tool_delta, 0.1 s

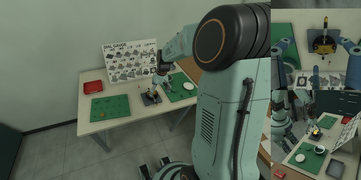R 146 548 462, 0 100 0, -97 0 23, 117, tips 0 -67 147, 57 33 147, -58 33 147. Base. Head -17 50. Camera 649, 0 77 64, 100 0 0

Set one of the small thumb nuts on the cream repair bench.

R500500502500500500484t500505500i489495500m509495500 B500500500
